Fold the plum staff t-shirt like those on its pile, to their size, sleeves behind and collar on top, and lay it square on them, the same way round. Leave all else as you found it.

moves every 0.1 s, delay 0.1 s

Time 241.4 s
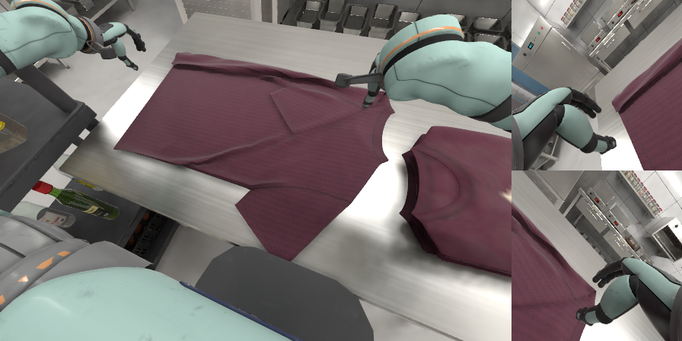C564 R552586332506598517536482592048t513509605i518569605m503570605e602553259 L415587373505597522479522405044t512489605i518433605m503432605e372538274 E522552

B440501500
B440501500
B442501500
R501500500 B446501500
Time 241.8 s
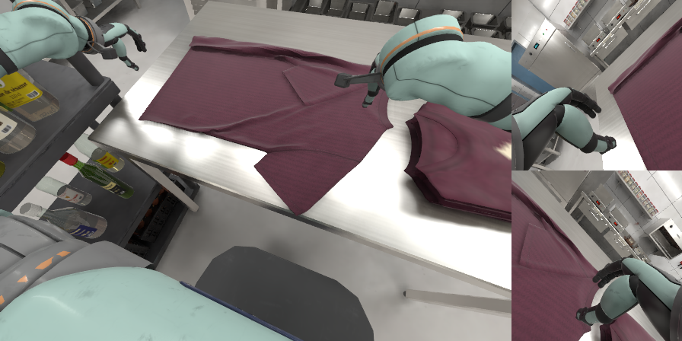C563 R552586333506598517536482591048t513509605i518569605m503570605e603554262 L416587374505597522479523405044t512489605i518433605m503432605e374537277 E522552

B454501500
B466500500
B478500500
hold
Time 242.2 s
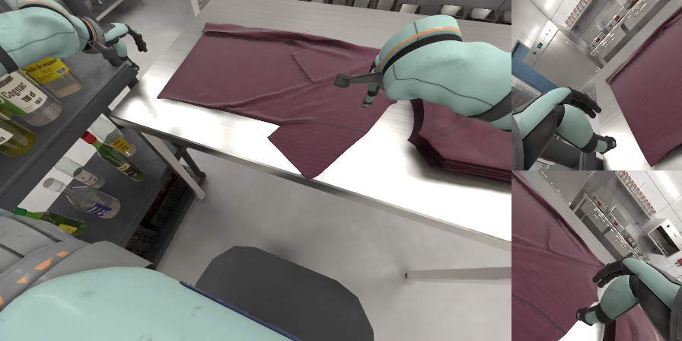C563 R553586334506598518536481591048t513509605i518569605m503570605e604554263 L416586375505597523479523405044t512489605i518433605m503432605e375537279 E522552

hold
hold
hold
hold
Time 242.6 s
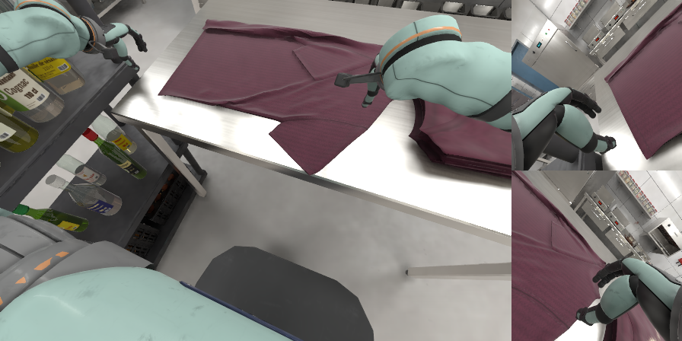C564 R552587333506598517536482592048t513509605i518569605m503570605e603554261 L416587374505597522479522405044t512489605i518433605m503432605e374536277 E522552

hold
hold
hold
hold
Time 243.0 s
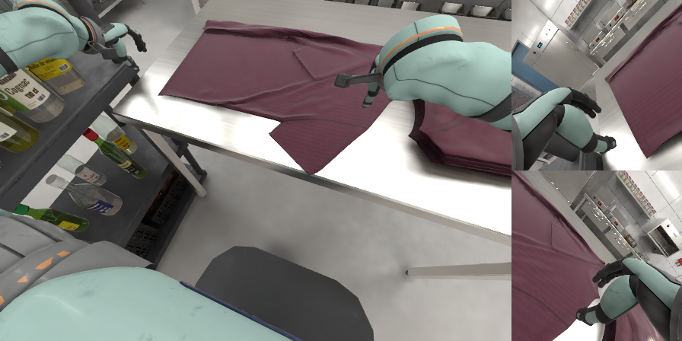C563 R552586333506598517536482591048t513509605i518569605m503570605e603554262 L416587374505597522479523405044t512489605i518433605m503432605e374537277 E522552

hold
R495499494499499500500m500499500 L503500497499500500500m500501500
R490500489499498500500t500501500i500499500 L506504497498499500500t501499500m501500500
R486501488498497501500t500505500i500497500 L508506498497498501500i500501500m500501500e509485511
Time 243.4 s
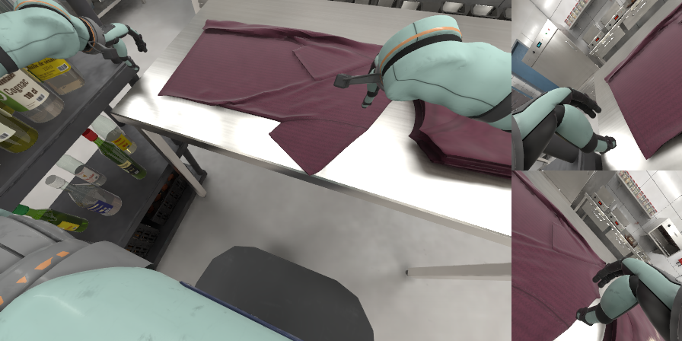C563 R551586332506598516536483592048t513509605i518569605m503570605e603553261 L416587374505598521479522405044t512489605i518433605m503432605e374536277 E522552

R484502487497497501500t500502500i500498500m500498500 L508506497497498501500i500500501e507493510
R483504486497497501500t500504500i500497500 L507507497497498501500t500495500i500503500m500502500e502509508
R482506485497496501500t500509499i500494500m500496500 L507510497496498501500t500498500i500502500
R482508483497496501500t500501500i500499500m500500501 L508511498496499501500t500494500i500504500m500502500
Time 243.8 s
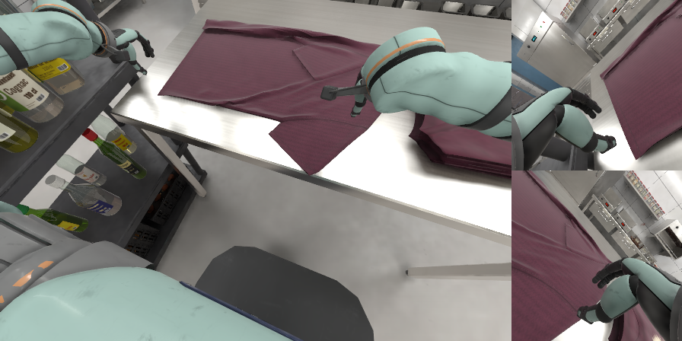C563 R544588327504599513532486594043t513512605i518567605m503568605e601554263 L419591374503598517482517403042t513488605i517433606m503433605e377533281 E522552

R483509483497496501500t500506499i500496500m500497500 L508512498496498501500t499500500i500501500
R484510483496496501500t500497500i500501500m500499500 L508512498495498501500t500501500m500501500
R485512482496496501500t500498500m500498500 L507512499495498501500t500501500m500501500
R485513482497497501500i500501500m500499500 L506512499496498501500m500501500
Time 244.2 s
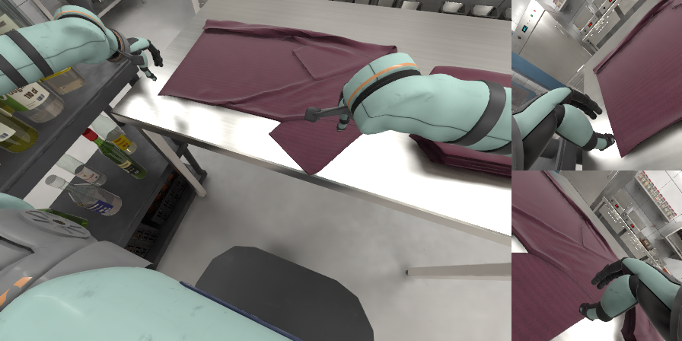C563 R536593320503600508526491596035t513517604i518563605m503566605e599556265 L423597374501600510484510402037t513485605i517436605m503435605e377544285 E522552

R485514482497499501500t500499500i500499500m500498500 L506512499496499500500m500499500
R487515483497500501500t500504500i500497500m500499500 L505512500497499500500m500501500
R489516485497500501500t500501500i500499500m500499500 L504512500497499501500t500499500i500501500m500500501
R493516490497500501500 L504511500497499501500m500501500
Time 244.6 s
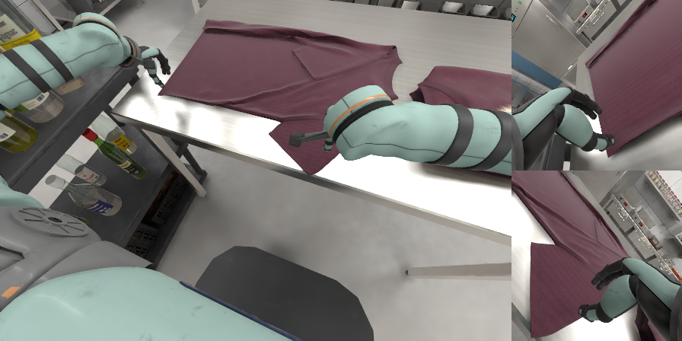C563 R529600312501600504523496597036t513515604i518563605m504564605e596559266 L425604374501600504486504401037t513485605i517436605m503435605e379551288 E522552

R497515495 L504509500498499500500m500501500
R499515497 L502509500499499500500
R500514497 L501508500499500500500
R500508498 L501503499499500500500
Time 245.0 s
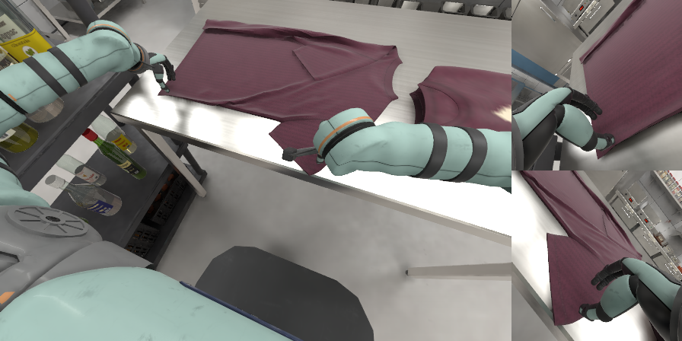C563 R527607310500600501523499597035t513516604i518563605m504564605e594564266 L426609374500600500488500401036t513485605i517437605m503436605e381555290 E522552

hold
hold
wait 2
L500499499
L500499500
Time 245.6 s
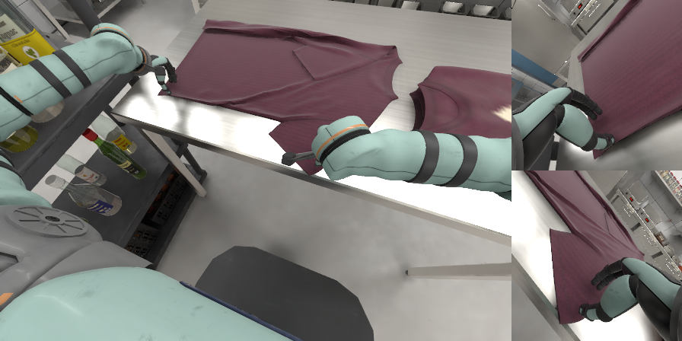C563 R527610309500600501523499597035t513516604i518563605m504564605e594565265 L427611374500600499488499401035t513485605i517437605m503436605e381556290 E522552

hold
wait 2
L500498499
R501501499 L500500499
R501502499 L500502499
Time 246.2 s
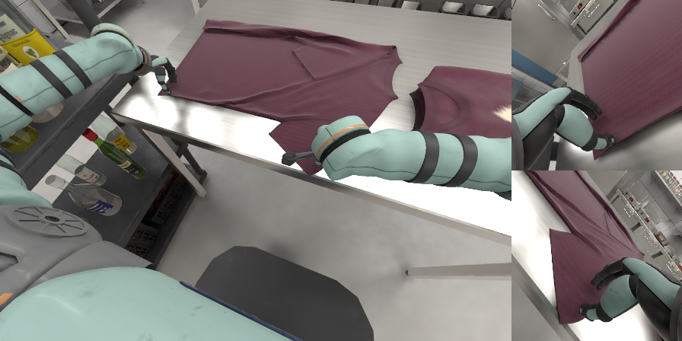C563 R527610309500600501523499597035t513516604i518563605m504564605e594565265 L426611375500600499488499401035t513485605i517437605m503436605e381557290 E522552

R500503499 L500502500
R500503499 L501502500
R501502498 L501502499
R501502498 L500502499
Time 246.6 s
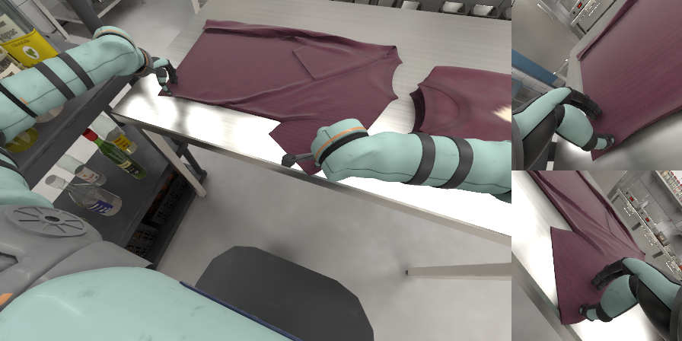C563 R527612310500600501523499597035t513516604i518563605m504564605e594567265 L427613375500600499488499401035t513485605i517437605m503436605e382558291 E522552

R500502499 L500502500
R500501499 L500502500
R500498499 L500498498
hold
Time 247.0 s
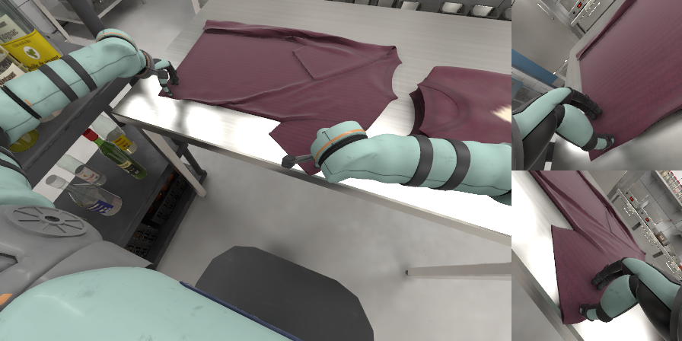C563 R527613310500600501523498597035t513516604i518563605m504564605e594567265 L426614376500600499488499401035t513485605i517437605m503437605e382559291 E522552

R500499499m500499500
hold
hold
hold
hold
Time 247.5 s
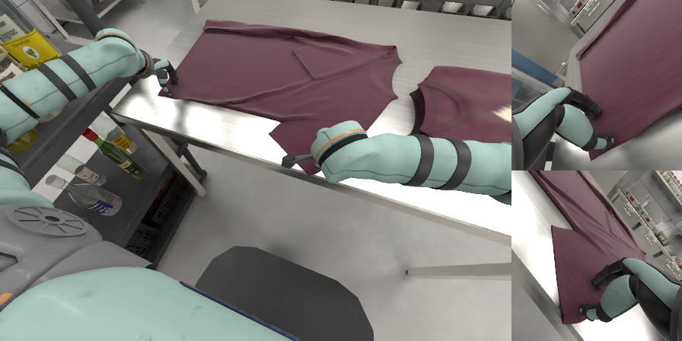C563 R527612310500600501523499597035t513516604i518563605m504563605e594567265 L426613375500600499488499401035t513485605i517437605m503437605e382559291 E522552

R500500499 L501499499
Rt500499500 L501500499m500499500
Rt500499501 Li501499500
R501500499 Lt500501500
Rm500500501 L500500499
R500501499t500502500i500499500 Lt500498500i500501500
R501501500t500512498i500493499m500496499 L501500500t501488498i499507499m500504499
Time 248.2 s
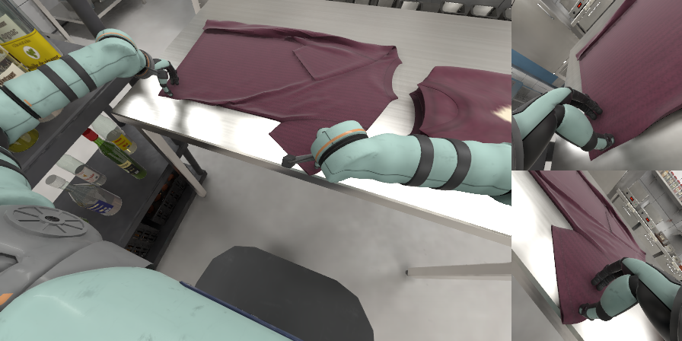C563 R527612310500600501523499597035t513516605i518563605m504563605e594567265 L426614376500600499488499401035t513485605i518437605m503436605e382559291 E522552

R501501501t502522494i500486497m500493498 L501500501t502477494i499515497m500507498
R501500501t503532488i499479494m500488496 L500500501t503467487i499522493m500512497
R501499501t503528487i499481493m500489496 L500500501t503472487i499520493m500511497
R501499501t502515493i500489496m500492498 L501499501t502484493i500513495m500509498
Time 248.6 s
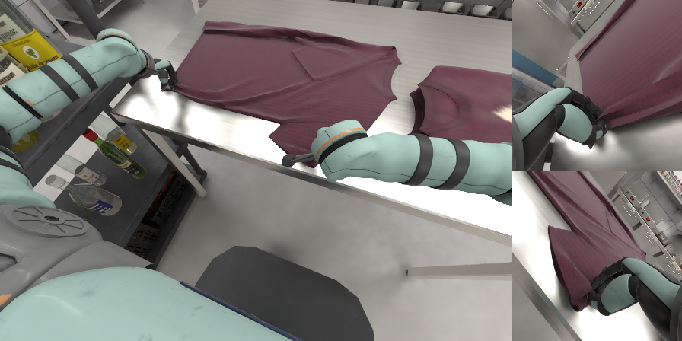C563 R527613310500600501523499597001t514538599i517549602m504554603e594567265 L426614376500600499488499401002t514462599i517450602m503446603e382559291 E522552

R501499501t501511496m500495500 L501498500t502485494i500513496m500507499
R501500501t501509496i500490497m500498501 L500499500t502487494
Rt501512495i499488496m500497500 L500500501t502484492i499516494m501507498
R500501501t501510496i499488497 L501500501t501485493i499515495
